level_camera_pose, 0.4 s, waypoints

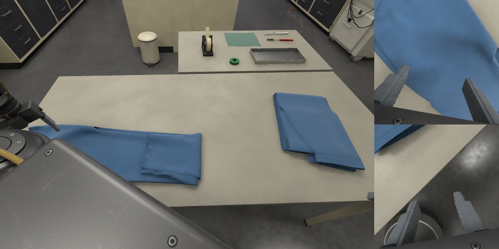R 531 488 120, 13 97 22, 87 -1 -50, 50. L -521 515 361, 20 98 -1, 86 -17 49, 79. Base. Head 30 52. Camera 629, 0 79 62, 100 0 0
R633622280513597522587499450050 L370629340520598499586483549079 B500500500 E500500

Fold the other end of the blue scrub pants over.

L338639347509600500600491503074
